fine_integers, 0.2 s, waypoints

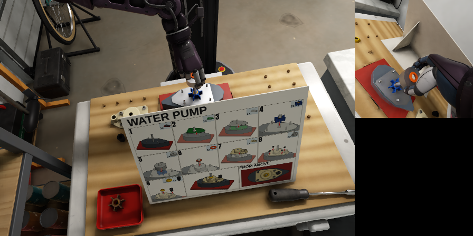R 451 -200 175, 0 0 -100, 100 4 0, 46, tips 12 10 104, 21 68 105, 6 69 105, -8 35 48, -18 34 44. Base. Camera 851 -339 737, -46 7 -88, 35 93 -11
45132,-20044,17510,21767,22639,-27,4562,1218,1042,10442,2067,6838,10513,571,6891,10530,-819,3456,4769,-1806,3397,4359,0,0,0

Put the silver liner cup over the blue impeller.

44953,-20036,16275,21770,22628,-15,3094,1375,2609,10171,1980,6037,10444,551,6144,10323,-825,3469,4741,-1776,3401,4360,0,20,-3
